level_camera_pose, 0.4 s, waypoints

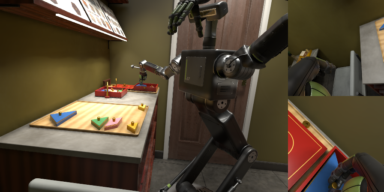R -16 270 1807, 1 100 0, -1 0 100, 4, tips 15 38 124, 24 57 125, 6 56 125, -10 43 56, -22 42 51. L 136 -81 634, 0 100 0, 93 0 38, 96, tips 15 12 123, 21 -106 124, 4 -106 125, -13 -107 122, -28 -104 102. Base. Camera 1196, 1 22 98, 100 -4 0
R496568702501600500499500600004t500500500i500500500m500500500r500500500l500500500 L534480409500600500593500538096t500500500i500500500m500500500r500500500l500500500 B500500500

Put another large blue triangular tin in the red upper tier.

R495569701500600500499500600000t503516494i498489496m500494497l501499500
